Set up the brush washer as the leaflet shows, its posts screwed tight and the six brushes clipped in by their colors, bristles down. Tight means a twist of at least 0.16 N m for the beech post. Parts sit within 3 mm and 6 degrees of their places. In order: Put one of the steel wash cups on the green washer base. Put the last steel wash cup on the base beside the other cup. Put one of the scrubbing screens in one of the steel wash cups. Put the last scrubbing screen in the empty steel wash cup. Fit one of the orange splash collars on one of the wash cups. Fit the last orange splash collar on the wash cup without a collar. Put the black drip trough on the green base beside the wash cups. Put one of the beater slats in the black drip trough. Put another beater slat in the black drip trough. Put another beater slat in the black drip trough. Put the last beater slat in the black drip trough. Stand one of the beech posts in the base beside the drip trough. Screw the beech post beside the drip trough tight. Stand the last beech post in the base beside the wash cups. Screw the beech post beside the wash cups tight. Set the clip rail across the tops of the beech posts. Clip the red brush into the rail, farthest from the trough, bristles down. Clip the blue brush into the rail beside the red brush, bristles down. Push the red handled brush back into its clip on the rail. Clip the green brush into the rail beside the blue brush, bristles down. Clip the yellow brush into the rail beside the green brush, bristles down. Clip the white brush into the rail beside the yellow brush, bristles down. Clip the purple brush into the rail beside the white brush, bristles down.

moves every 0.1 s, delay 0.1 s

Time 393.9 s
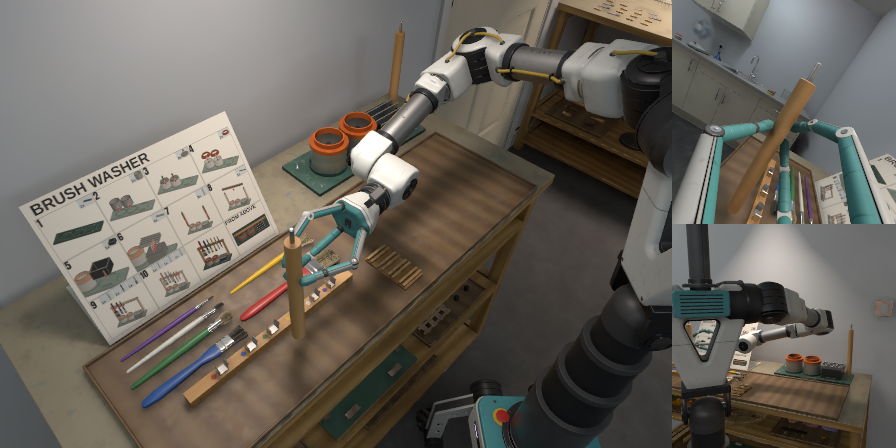C546 R484660374436504424424497564025t500476699i514509698m486509698e578629499

R501498499
hold
R501498500
R500497506500502500500
R499496514500503500500
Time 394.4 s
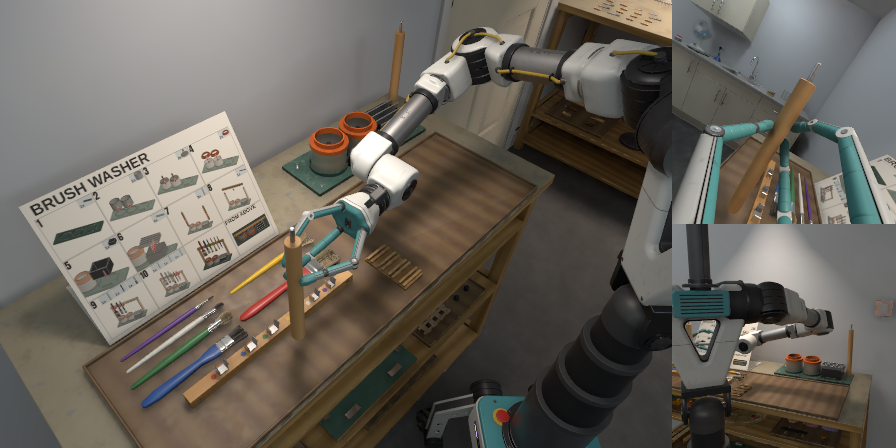C546 R484660374436503424424497564025t500476699i514509698m486509698e578629499

R498495526500505500500
R498493536501506500500
R498491546501507500500
R498490552500508500500
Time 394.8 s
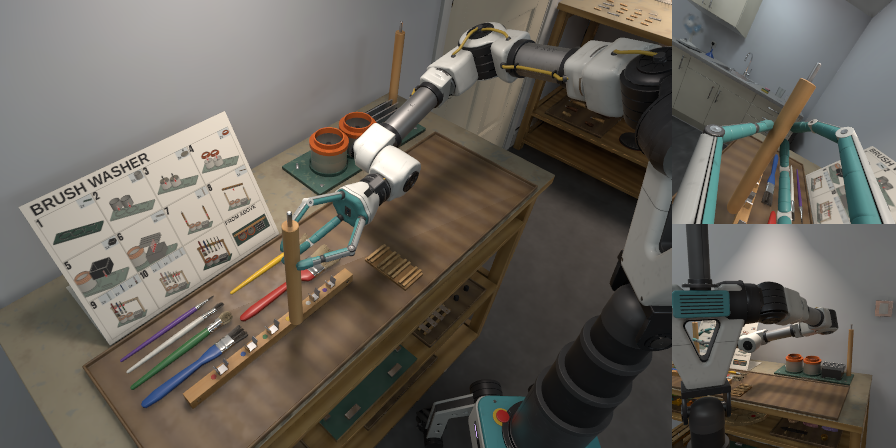C546 R483659383432503427427497568025t500476699i514509698m486509698e582628502

R498489556500508500500
R497490558500509500500
R497489558500509500500e531476517
R497489557500509500500
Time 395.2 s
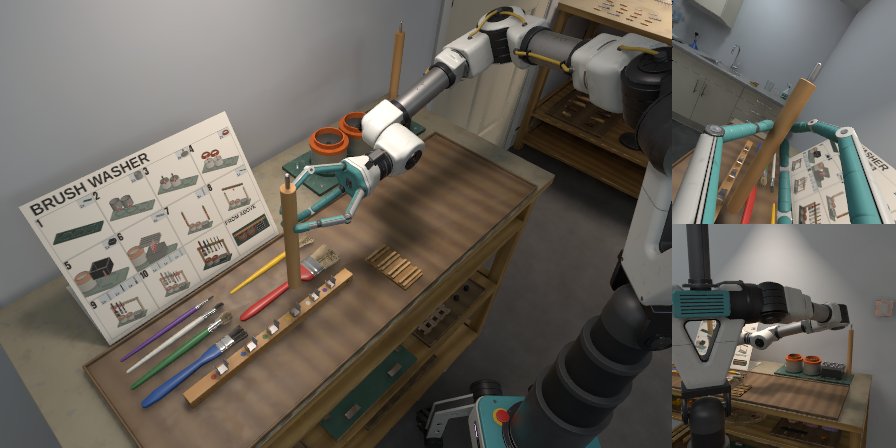C546 R481656402425504434434497575025t500476699i514509698m486509698e591621509

R497489557500509500500
R497490557500509500500
R498491556500511500500
R499492555500513500500
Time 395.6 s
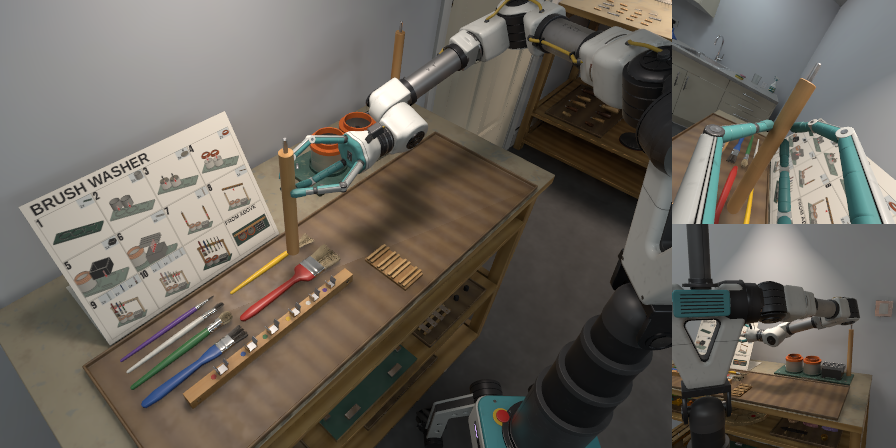C546 R479653421419504441441498581025t500476699i514509698m486509698e601615513

R500495553500516500500
R500498551500519501500
R500500551500521501500
R499500553500522501500
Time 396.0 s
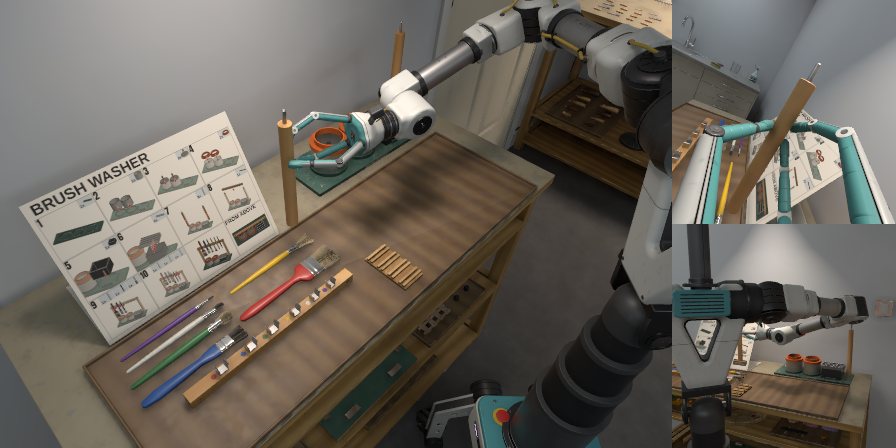C546 R478652439410504456456498590025t500476699i514509698m486509698e610613516

R499498554501522500500
R499498554500522500500
R499499553500522500500
R499500553500523501500
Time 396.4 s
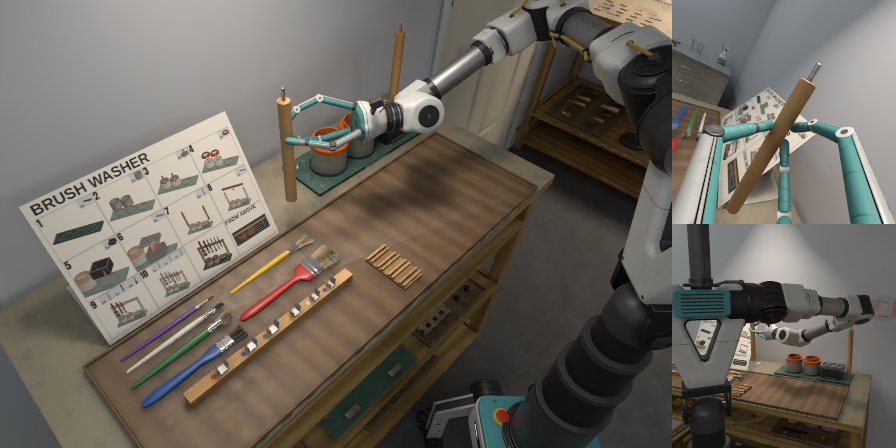C546 R477652458402504478478498598025t500476699i514509698m486509698e616612517

R499500551500523501500
R500499549501523500500
R502500545500522500500
R503503543500522500500
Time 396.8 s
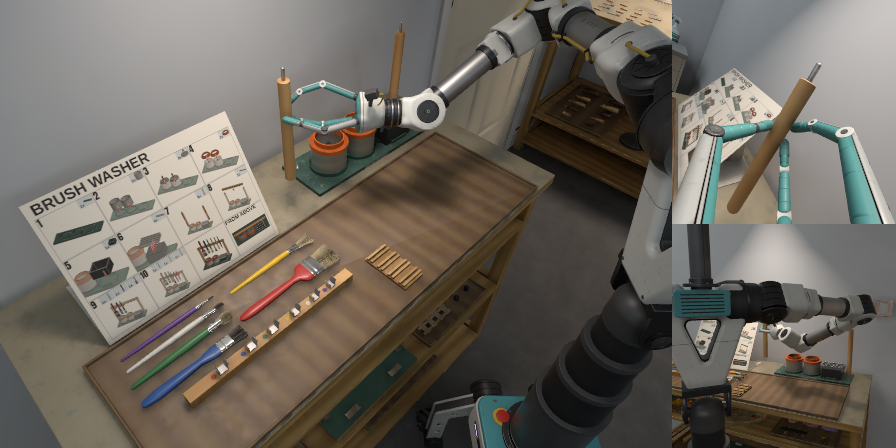C546 R476652476400504503503497600025t500476699i514509698m486509698e618612517

R504506541500522500500
R504506540500523500500
R503506540500523500500e488507498
R503507538500522500500
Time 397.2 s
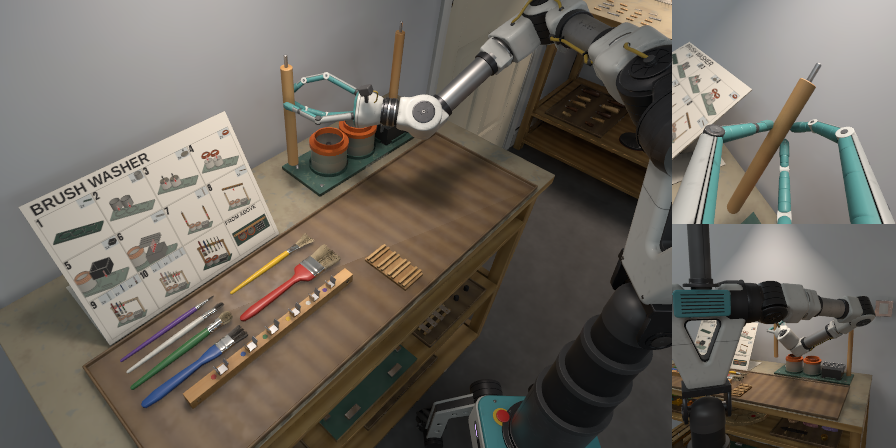C546 R477654492404504526526497596025t500476699i514509698m486509698e617613517

R502511533500518500500
R502517525500513500500
R503521515500508500500
R504521507
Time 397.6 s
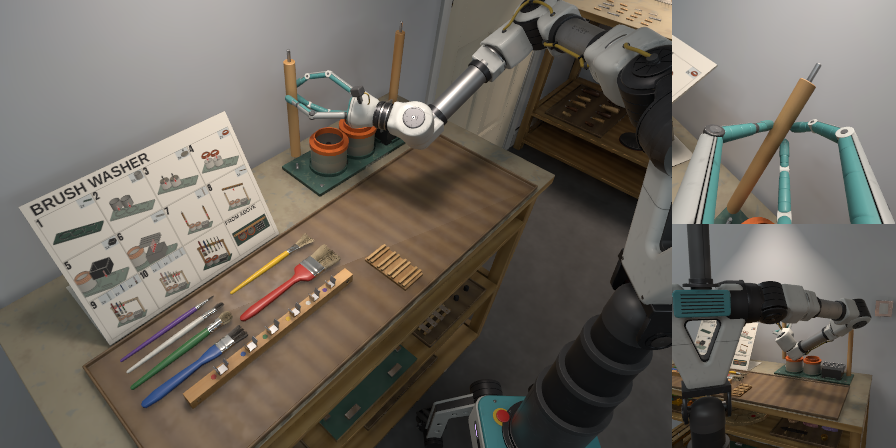C546 R478659504410504544544497590025t500476699i514509698m486509698e612616516

R504515501
R503507499
hold
hold
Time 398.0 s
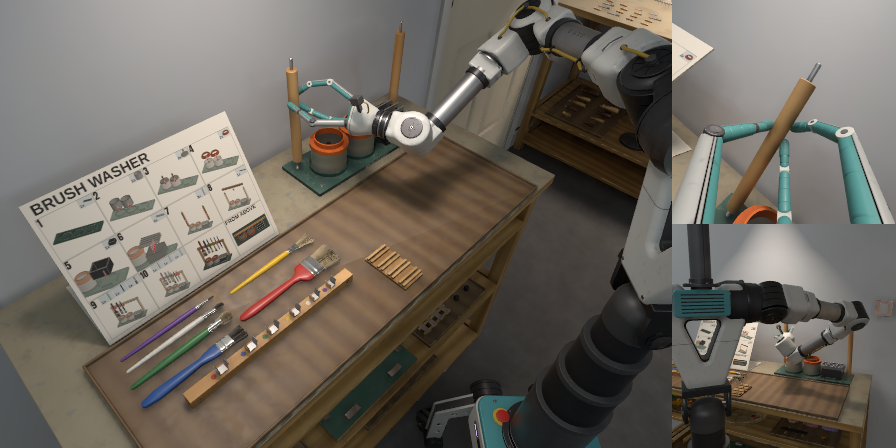C546 R478664505411504546546498589025t500476699i514509698m486509698e611619515

hold
hold
hold
R501497498
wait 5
R501499499500500501500
R501500499
R502502499
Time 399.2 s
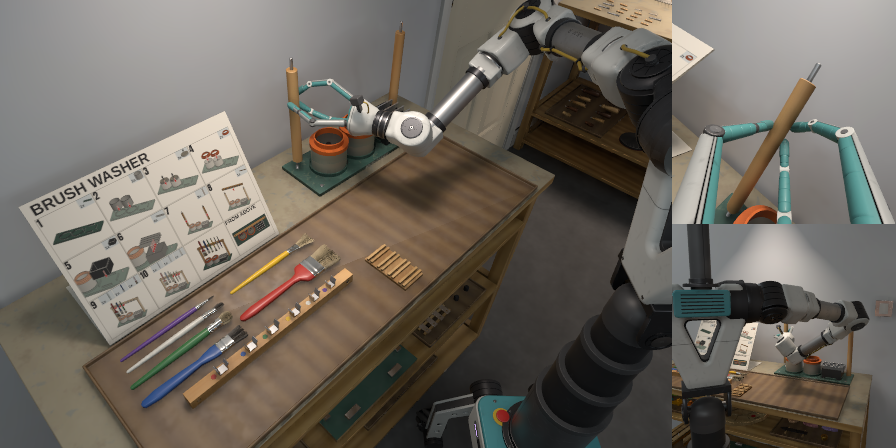C546 R478664505411504546546498589025t500476699i514509698m486509698e611619515

R502503499500500501500
R502503498
R501503498
R501502498
